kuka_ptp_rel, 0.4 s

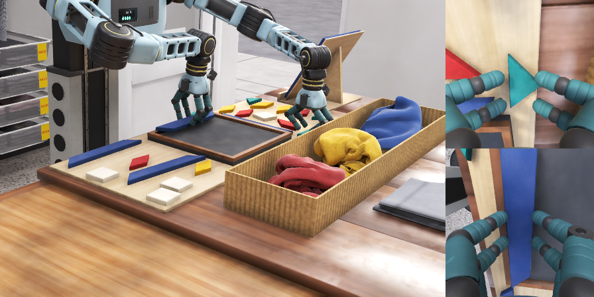R joints 71 19 -93 108 -103 85 -90, 323 12 51, -13 3 -99, 99 0 -13, 27, tips 19 -22 131, 19 22 131, -19 22 131, -19 -22 131. L joints 65 26 -71 55 -113 83 24, 593 220 17, 0 0 -100, 100 -4 0, 29, tips 19 22 109, 19 -23 109, -19 -23 109, -19 23 109. Torso joints 674. Base. Camera 1428 -1368 594, -55 77 -34, 80 60 5

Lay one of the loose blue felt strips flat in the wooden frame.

R: PTP_REL {A1 -0.33, A2 -0.10, A3 -0.14, A4 -0.72, A5 0.32, A6 -0.17, A7 -0.35}
R: GRIP(13.3)
R: SET_thumb({thumb_x 0.0, thumb_y -6.1, thumb_z 2.2})
R: SET_index({index_x 0.0, index_y 8.5, index_z 2.7})
R: SET_middle({middle_x 0.0, middle_y 8.0, middle_z 2.3})
R: SET_ring({ring_x 0.0, ring_y -7.5, ring_z 2.4})
L: PTP_REL {A1 -0.21, A2 -0.42, A3 -0.14, A4 -0.92, A5 -0.08, A6 -0.57, A7 -0.39}
L: GRIP(28.1)
